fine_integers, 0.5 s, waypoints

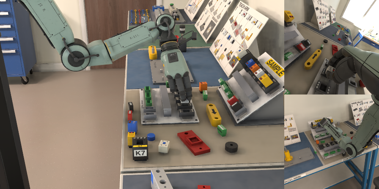R 623 55 64, 19 1 -98, 10 -99 1, 16, tips 19 38 148, 31 73 150, 9 73 149, -13 52 67. Base. Camera 603 -1085 595, -11 90 -42, 99 11 -3
62311,5490,6382,31208,1657,3027,1566,1943,3815,14801,3072,7275,14962,907,7306,14943,-1337,5184,6711,0,0,0

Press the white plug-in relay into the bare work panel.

62179,5484,4565,31220,1669,2998,83,2330,6913,13597,2807,5671,14361,752,5797,14238,-1334,5188,6703,-18,0,0
